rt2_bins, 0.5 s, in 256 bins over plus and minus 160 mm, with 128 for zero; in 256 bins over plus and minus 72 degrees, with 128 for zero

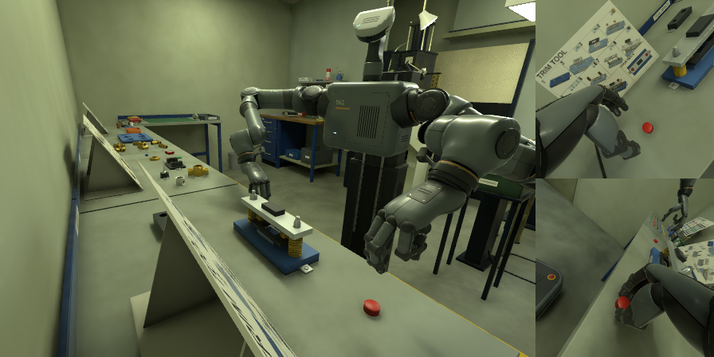R 439 -156 876, 2 0 -100, 16 99 0, 20, tips 17 29 123, 25 66 124, 6 66 124, -13 40 61. L 581 354 978, -1 0 -100, -91 41 1, 63, tips 17 -7 124, 27 -86 125, 6 -86 125, -13 -40 66. Base. Camera 998 480 1232, -65 -69 -31, -73 68 2

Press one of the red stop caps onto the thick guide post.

0 132 132 142 129 128 124 242 128 128 128 128 128 128 128 128 128 128 129 126 128 128 128 128 128 128 89 128 128 128 128 128 128 128 128 128 128 128 128 128 128 128
